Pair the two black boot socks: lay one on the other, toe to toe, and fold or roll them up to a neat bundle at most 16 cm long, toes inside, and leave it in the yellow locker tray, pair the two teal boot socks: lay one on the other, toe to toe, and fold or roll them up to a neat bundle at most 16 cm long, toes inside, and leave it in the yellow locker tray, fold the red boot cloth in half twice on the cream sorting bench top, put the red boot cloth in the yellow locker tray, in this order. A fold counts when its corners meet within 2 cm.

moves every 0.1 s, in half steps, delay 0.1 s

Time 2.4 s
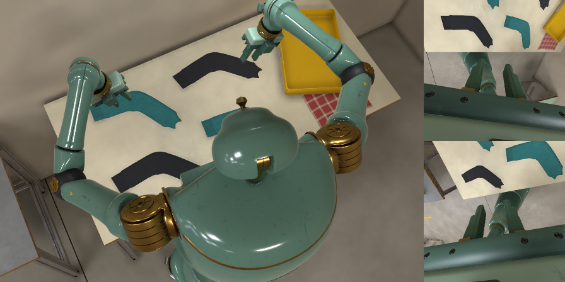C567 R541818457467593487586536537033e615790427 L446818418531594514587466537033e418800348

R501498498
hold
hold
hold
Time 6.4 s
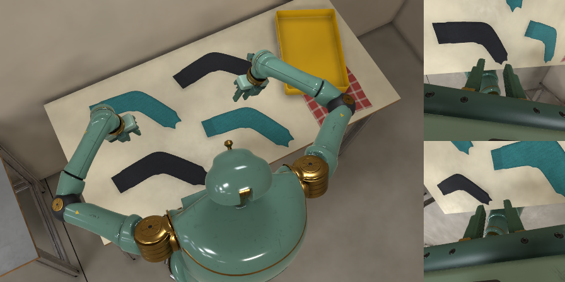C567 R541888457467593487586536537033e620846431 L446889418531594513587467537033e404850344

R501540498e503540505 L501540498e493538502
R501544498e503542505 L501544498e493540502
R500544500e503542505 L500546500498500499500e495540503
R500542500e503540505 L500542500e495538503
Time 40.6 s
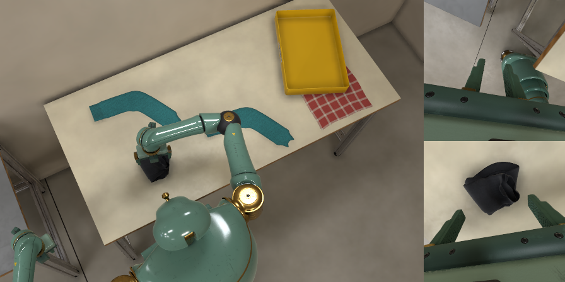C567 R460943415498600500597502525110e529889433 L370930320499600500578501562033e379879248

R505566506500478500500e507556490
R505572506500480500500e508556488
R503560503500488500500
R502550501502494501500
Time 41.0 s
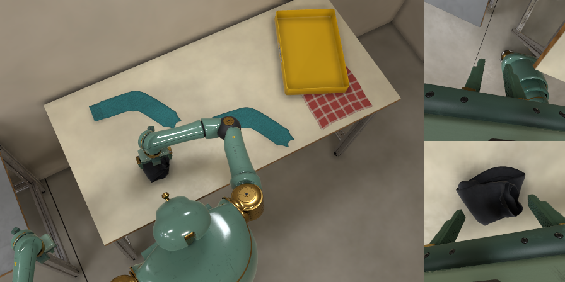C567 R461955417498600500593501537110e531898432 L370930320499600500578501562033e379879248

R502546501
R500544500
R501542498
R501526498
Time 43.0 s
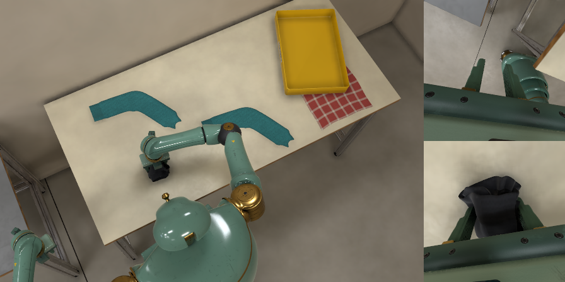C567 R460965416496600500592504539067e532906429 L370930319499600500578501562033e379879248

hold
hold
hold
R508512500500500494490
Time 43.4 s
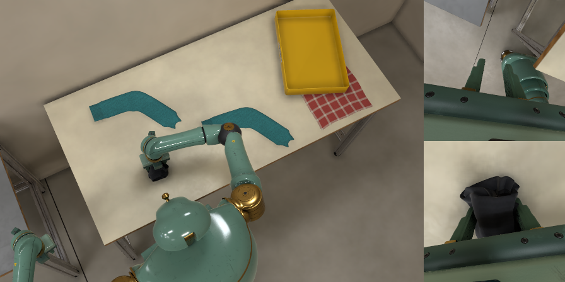C567 R460965416496600500592504539062e532906429 L370930319499600500578501562033e379879248

R508512500500500494490
R506512502502500494490
R506512502501502496490
R506512500501502496492
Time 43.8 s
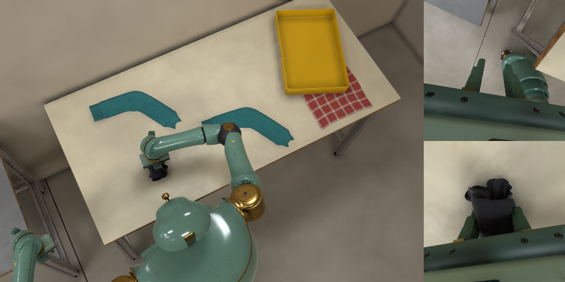C567 R460965416496600500592503539045e531906429 L370930319499600500578501562033e379879248

hold
hold
R506512502499500496500
hold
hold
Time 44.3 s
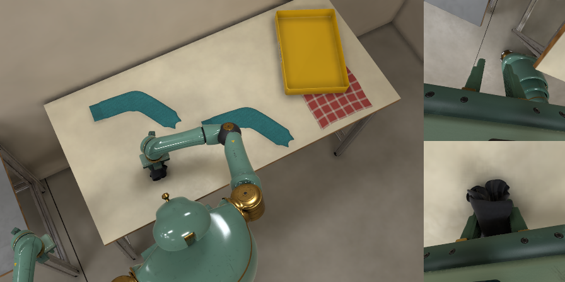C567 R460965416496600500592503538039e531906429 L370930319499600500578501562033e379879248

R506490502
R506450502
R502414501
R501396498 L501498498
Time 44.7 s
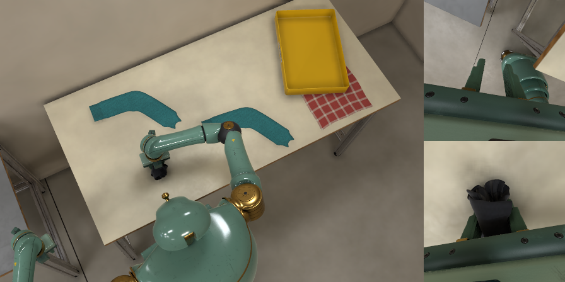C567 R461961417497600500592502538038e531903430 L370930320499600500578501562033e379879248

R501394498
R502396501e494436511
R502418501
R501458498
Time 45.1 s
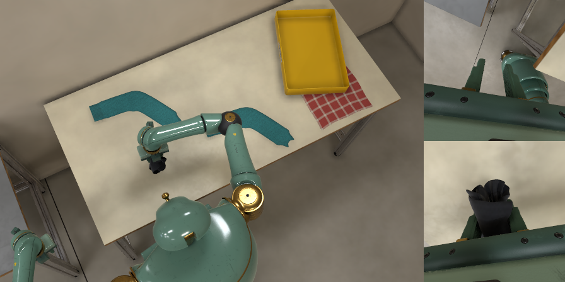C567 R461940417498600501592502538038e531889433 L370930319499600500578501562033e379879248

R501488498
hold
hold
hold
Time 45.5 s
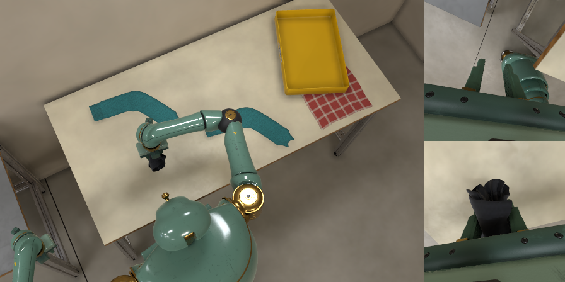C567 R461935417498600500592502538038e530886434 L370930319499600500578501562033e379879248

B501499499
B504494496
B509487492
B513480487
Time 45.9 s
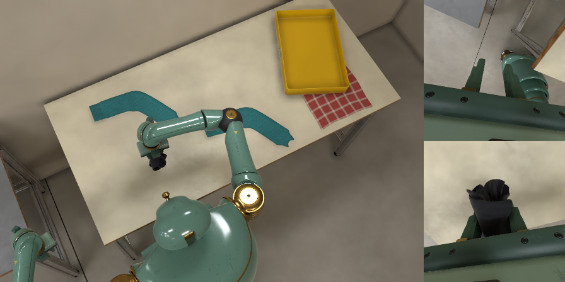C567 R462934418498600501593501537038e531886435 L371930322499600500579501562033e379879250

B517473482
B520468479
B522465477
B523463476
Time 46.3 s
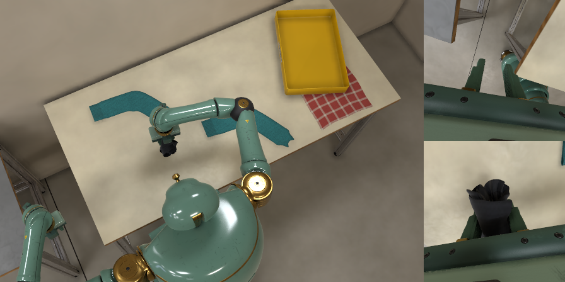C567 R473935435498600500595502532038e542886445 L377930343499600500582501557033e381879268

B524462475
B524463476
B522465477
B520469480
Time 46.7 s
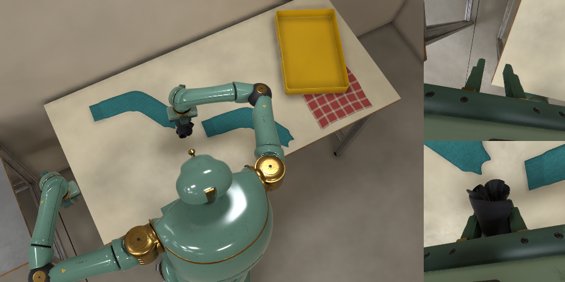C567 R489935455498600500597502525038e558886460 L387930370499600500586501551033e385879295

B517474483
B513480487
B508488492
B503495497
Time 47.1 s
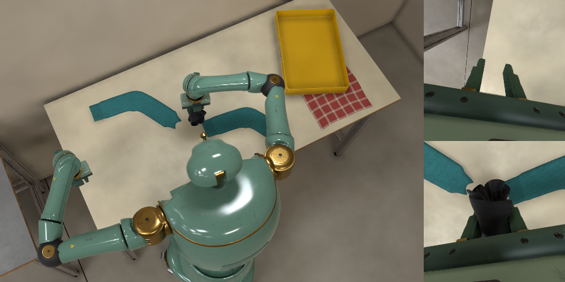C567 R500935467498600500598502521038e571886470 L394930387499600500588501547033e390879314

hold
hold
hold
hold
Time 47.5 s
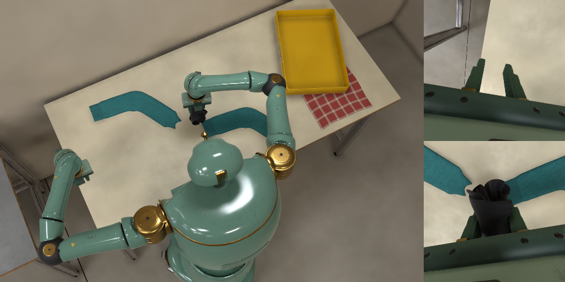C567 R501935467498600501598502521038e572886471 L394930388499600500588501547033e390879316

hold
hold
R542498520502500501500
R585498542
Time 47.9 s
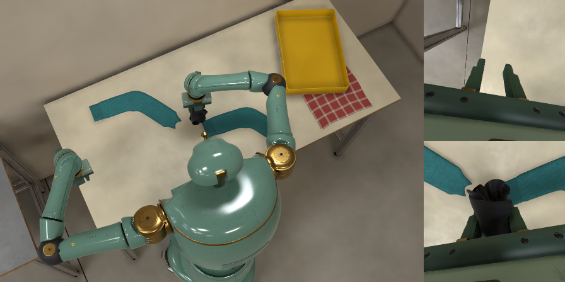C567 R501935467498600501598502521038e572886471 L394930388499600500588501547033e390879316

R608498551502500501500
R606498550502500501500
R601498551504500499500e594506475
R601498551
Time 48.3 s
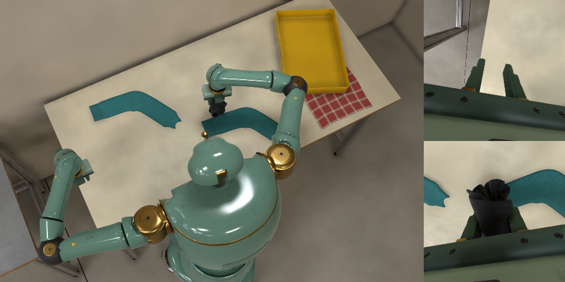C567 R523934478497600503598502521038e592886469 L394930388499600500588501547033e390879316

R603498551503502499500
R603498551502502501500
R604498550504500501500
R604500550504500499500
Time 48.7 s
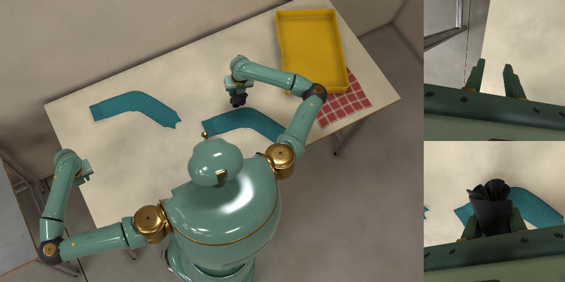C567 R545934489497600505598502521038e610886462 L394930388499600500588501547033e390879316

R603500551
R603500551503500499500
R602498549504500499500
R603498547
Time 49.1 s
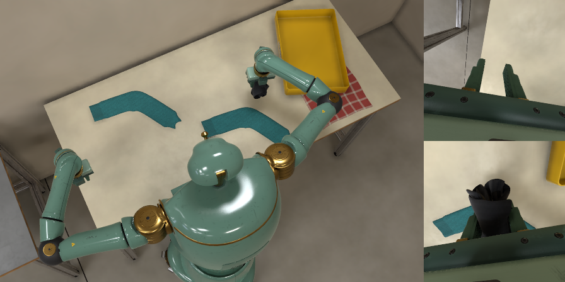C567 R567934499497600507598502521038e623884453 L394930388499600500588501547033e390879316

R602498549504502501500
R602500549504502501500
R604498550504500499500
R604498550504500499500
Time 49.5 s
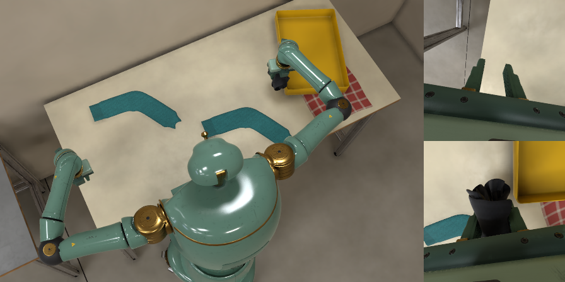C567 R589934510496600509598502521038e630882446 L394930388499600500588501547033e390879316

R601498551
R598502548504500499500
R584518541504500499500
R565538533
